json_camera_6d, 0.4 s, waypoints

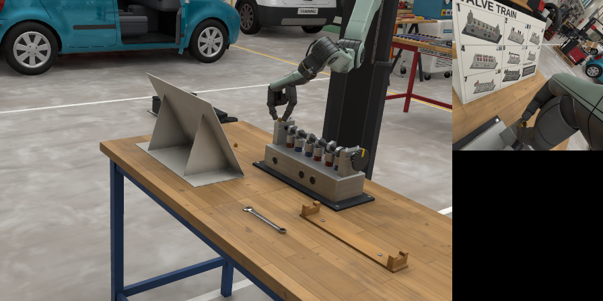R 179 -116 1788, -6 94 35, -85 -23 47, 5, tips 19 39 148, 22 71 150, 8 54 76, -13 52 68. Base. Camera 1549, 7 -93 -35
{"arm": {"position": [0.179, -0.116, 1.788], "rotation": [-0.519, 0.265, -0.813, -0.852, -0.231, 0.469], "gripper": 0.005, "thumb": [0.019, 0.039, 0.148], "index": [0.022, 0.071, 0.150], "middle": [0.008, 0.054, 0.076], "ring": [-0.013, 0.052, 0.068]}, "base": [0.000, 0.000, 0.000]}

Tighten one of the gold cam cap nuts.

{"arm": {"position": [0.179, -0.116, 1.788], "rotation": [-0.519, 0.266, -0.812, -0.853, -0.230, 0.469], "gripper": 0.012, "thumb": [0.019, 0.034, 0.148], "index": [0.021, 0.078, 0.150], "middle": [0.008, 0.054, 0.086], "ring": [-0.013, 0.049, 0.078]}, "base": [0.000, 0.000, 0.000]}
